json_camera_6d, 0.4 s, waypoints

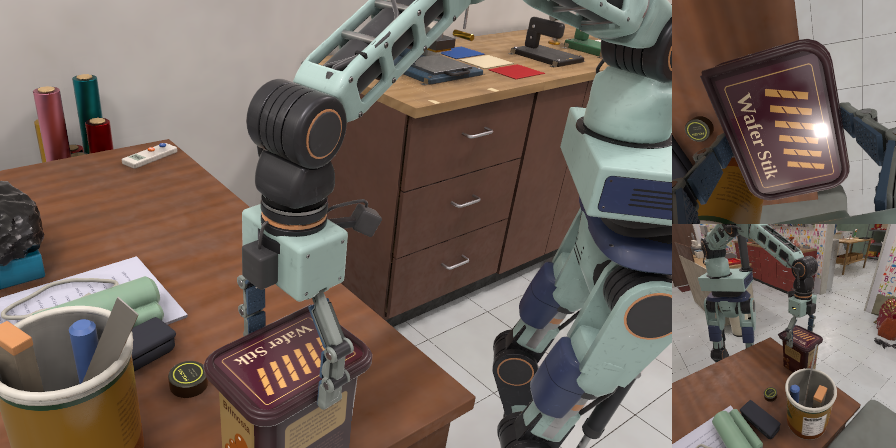R -51 153 692, -6 86 50, 66 41 -63, 121. Camera 1409, 5 -87 -49
{"arm": {"position": [-0.051, 0.153, 0.692], "rotation": [0.747, -0.295, 0.596, 0.663, 0.409, -0.628], "gripper": 0.121}}

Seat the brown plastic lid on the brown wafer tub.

{"arm": {"position": [-0.052, 0.163, 0.697], "rotation": [0.749, -0.293, 0.594, 0.659, 0.410, -0.630], "gripper": 0.111}}
